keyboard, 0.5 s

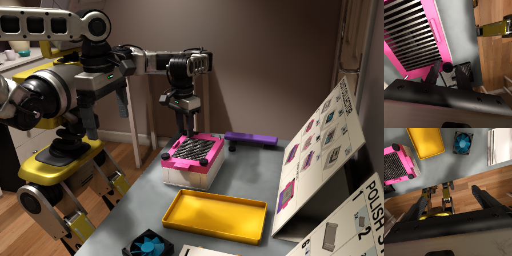R -200 287 661, 0 100 0, -37 0 -93, 110. L -46 453 944, 0 100 0, -63 0 77, 37. Base. Camera 1351, -2 43 90, 100 6 0

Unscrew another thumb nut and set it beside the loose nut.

L> x10
